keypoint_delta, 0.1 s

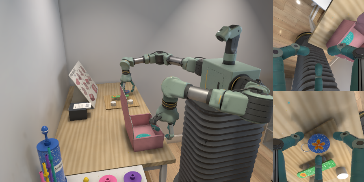R -88 632 1558, 0 100 0, 66 0 -75, 74, tips 0 -45 147, 39 23 146, -39 22 146. L 121 506 759, -5 98 20, -96 -10 28, 44, tips 0 30 132, 26 -15 133, -26 -15 133. Base. Camera 677, 0 38 93, 100 1 0

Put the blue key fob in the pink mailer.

R500500498498500504504500497t500500500i500500500m499500500 L500500500t500500500i500500500m500499500 B500500500
